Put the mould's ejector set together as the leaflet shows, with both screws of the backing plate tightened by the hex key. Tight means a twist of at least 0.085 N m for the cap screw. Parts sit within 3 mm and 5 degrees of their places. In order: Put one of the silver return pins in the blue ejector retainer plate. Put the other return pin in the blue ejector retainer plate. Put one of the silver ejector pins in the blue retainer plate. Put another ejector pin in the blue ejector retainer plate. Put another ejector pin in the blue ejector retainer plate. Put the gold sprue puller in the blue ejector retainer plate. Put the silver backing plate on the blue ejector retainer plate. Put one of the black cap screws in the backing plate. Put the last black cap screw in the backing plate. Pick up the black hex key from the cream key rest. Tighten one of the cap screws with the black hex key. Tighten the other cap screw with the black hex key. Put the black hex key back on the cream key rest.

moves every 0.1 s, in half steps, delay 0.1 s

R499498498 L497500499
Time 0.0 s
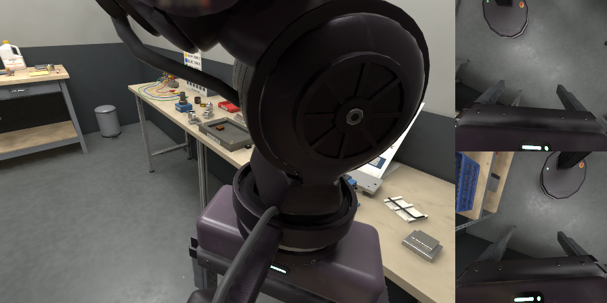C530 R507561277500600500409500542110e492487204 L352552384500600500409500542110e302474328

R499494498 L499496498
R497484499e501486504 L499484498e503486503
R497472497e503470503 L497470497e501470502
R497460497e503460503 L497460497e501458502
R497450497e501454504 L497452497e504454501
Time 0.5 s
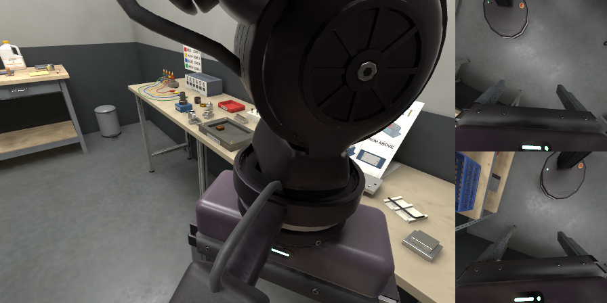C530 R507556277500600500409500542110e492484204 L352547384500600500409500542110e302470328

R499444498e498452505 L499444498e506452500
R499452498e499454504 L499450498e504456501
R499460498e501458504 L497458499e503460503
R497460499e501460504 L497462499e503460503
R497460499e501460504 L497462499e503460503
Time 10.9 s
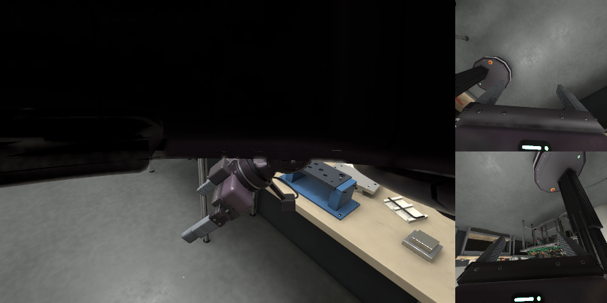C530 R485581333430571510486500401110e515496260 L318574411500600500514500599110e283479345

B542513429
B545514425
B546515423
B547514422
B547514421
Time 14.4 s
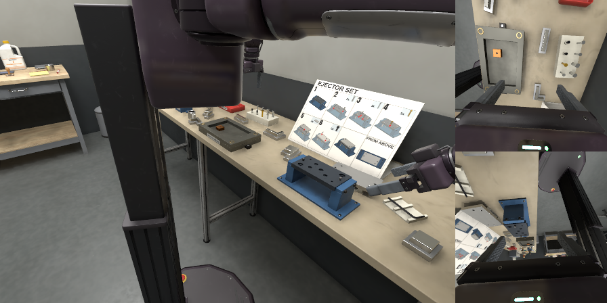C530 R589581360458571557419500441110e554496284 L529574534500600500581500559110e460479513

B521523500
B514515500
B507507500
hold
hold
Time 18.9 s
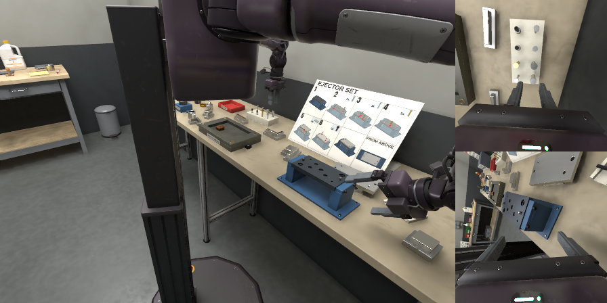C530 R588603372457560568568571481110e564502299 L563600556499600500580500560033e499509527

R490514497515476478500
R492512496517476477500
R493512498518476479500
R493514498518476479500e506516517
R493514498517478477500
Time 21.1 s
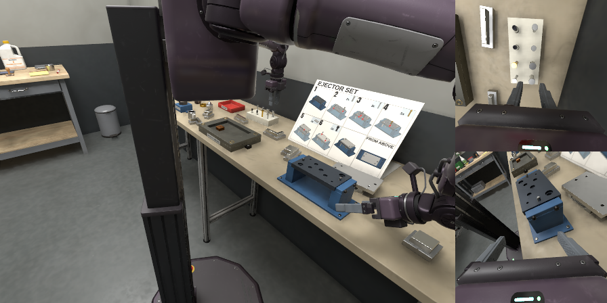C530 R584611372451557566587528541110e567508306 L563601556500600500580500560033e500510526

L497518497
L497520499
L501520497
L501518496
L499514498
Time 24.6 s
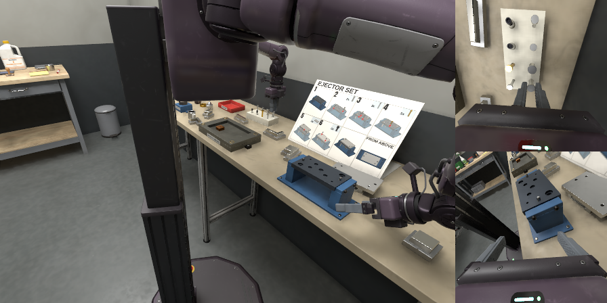C530 R584611371451557566587528541110e567508306 L564611556500600500580500560016e503514525

hold
L497498497502500499496
L497498497502500499505
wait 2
L497492499
L497484499
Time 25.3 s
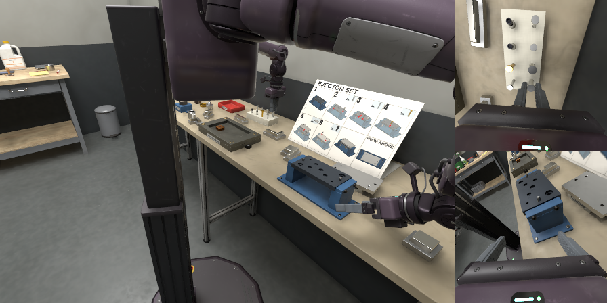C530 R584611371451557566587528541110e567508306 L564610556500600500580500560016e502514525

L497476497
L496472495
L497470497
L497470497
L499470496
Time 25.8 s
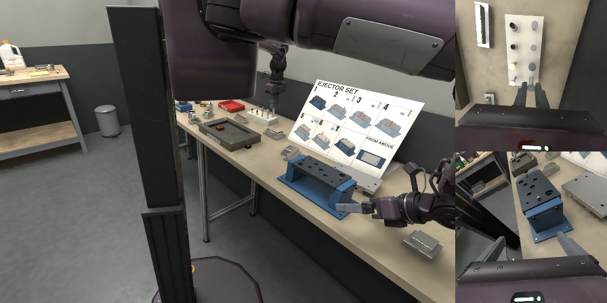C530 R584611371451557566587528541110e567508305 L564604556500600501580500560016e500512526

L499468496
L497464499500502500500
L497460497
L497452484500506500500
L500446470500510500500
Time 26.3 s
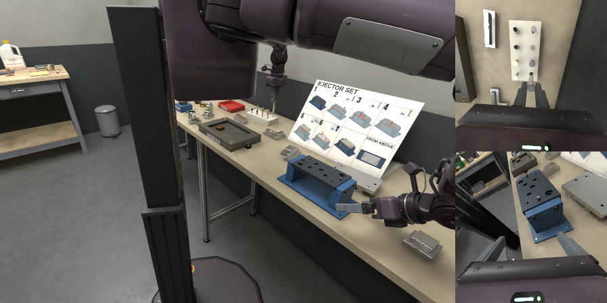C530 R584611372451557566587528541110e567508306 L564595556500600500581500558016e499508527

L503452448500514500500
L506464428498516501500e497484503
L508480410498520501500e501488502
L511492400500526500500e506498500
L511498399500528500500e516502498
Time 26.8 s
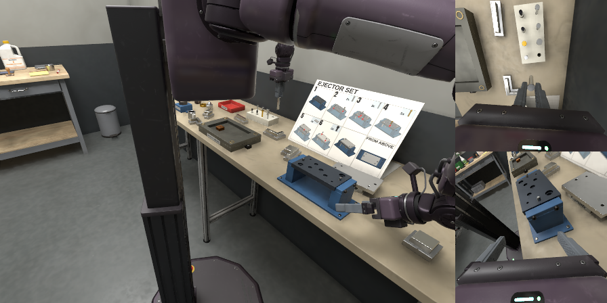C530 R584611371451557566587528541110e567508306 L566586538500600500590500544011e495503528

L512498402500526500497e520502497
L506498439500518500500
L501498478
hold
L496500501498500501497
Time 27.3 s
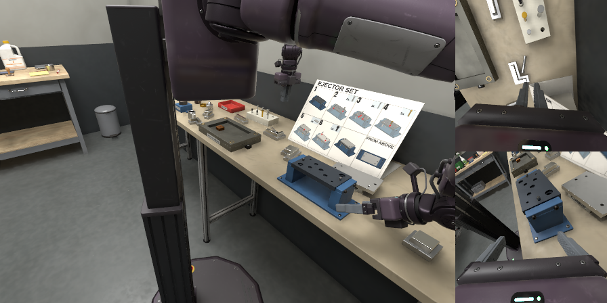C530 R584611371451557566587528541110e567508306 L568586521500600501596500529006e497503528

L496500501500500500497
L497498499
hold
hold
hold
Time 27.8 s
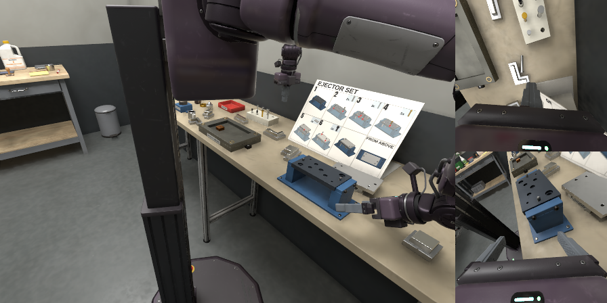C530 R584611371451557566587528541110e567508306 L568586522500600501596500529000e497503528

L497500499500500500520
L494510500
L487522500
L484536503500498500500
L480548503
L478552504499498498500
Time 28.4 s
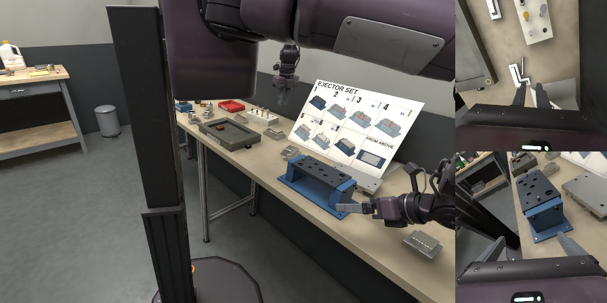C530 R584611371451557566587528541110e567508306 L566591522499600500595500530020e496504528

L477552506
L477552506500498500500
L479550505
L480550505500498500500
L480548505
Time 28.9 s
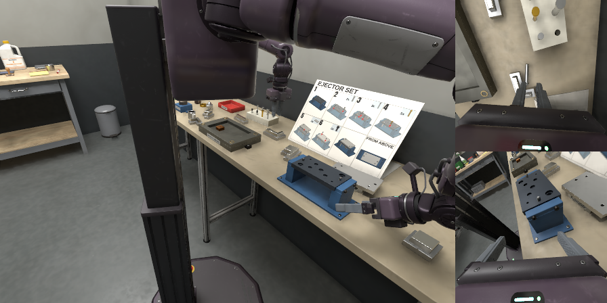C530 R584611371451557566587528541110e567508306 L561606524499600500595501531020e494506528

L482540502501498497500
L484532502
L487524500
L491516499
L496508499
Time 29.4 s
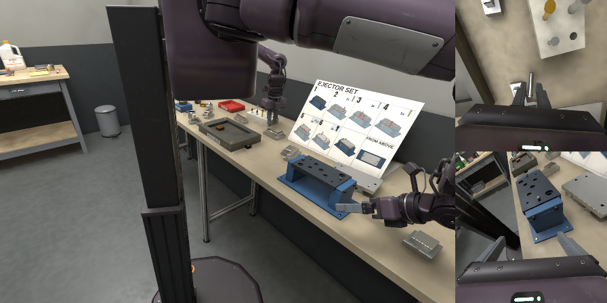C530 R584611371451557566587528541110e567508306 L557617526500600500595500533020e493508528

hold
hold
hold
L497498499500498500497
L497502499500496500500
L500506500500496500500
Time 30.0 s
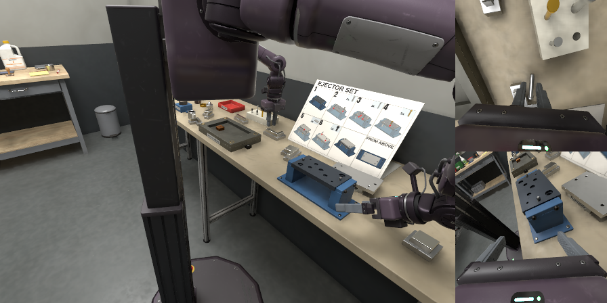C530 R584611371451557566587528541110e567508306 L556618526500600500594500533020e493508528

L502510499500496500500
L501512497500496500500
L499510498
L497510499500498500500
L497510497
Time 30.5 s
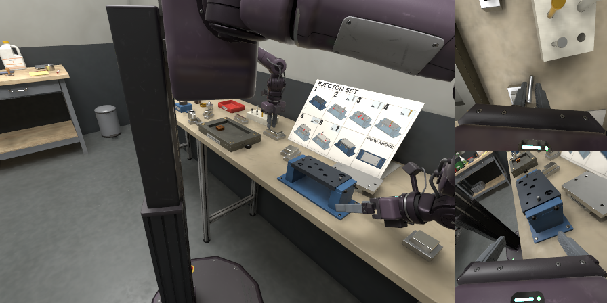C530 R584611371451557566587528541110e567508306 L557621526500600500593500536017e495510527

L499512498
L499512498
L497510499
L497506499
L497504499
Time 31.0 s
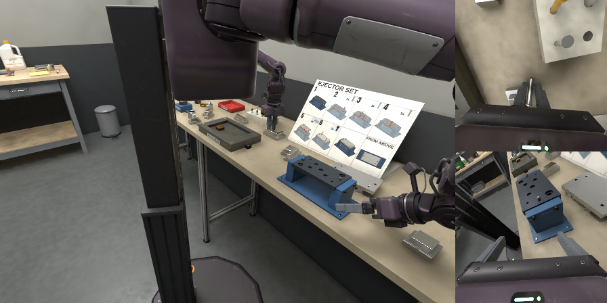C530 R584611371451557566587528541110e567508306 L557625526500600500593500537017e496512526

L497502499
L497500499
hold
hold
L499498498500500500483
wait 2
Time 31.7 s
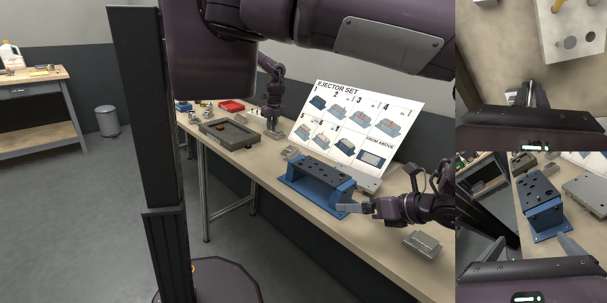C530 R584611371451557566587528541110e567508306 L557626526500600500593500537017e496513526

L497498497
hold
hold
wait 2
L497496499
L497492499
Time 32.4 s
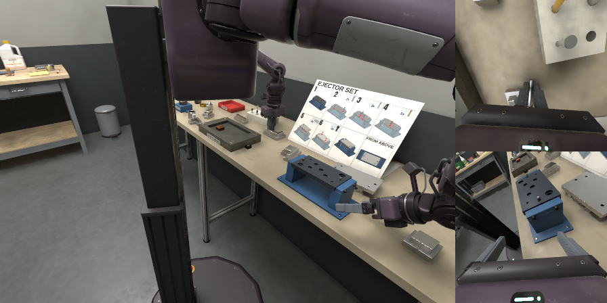C530 R584611371451557566587528541110e567508306 L557626526500600500593500537010e496513526

L499488498
L500484500
L499484498
L497484497
L497484497
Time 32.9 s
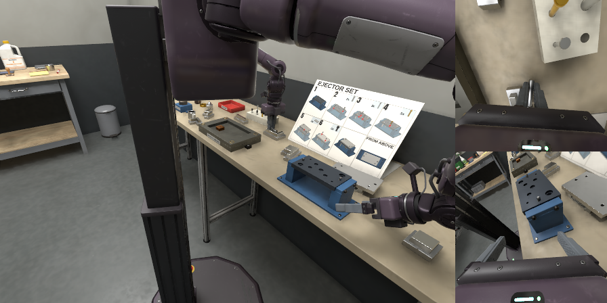C530 R584611371451557566587528541110e567508306 L557623526500600500593500537010e495511527

L499486498
L499490498
L497492499
hold
hold
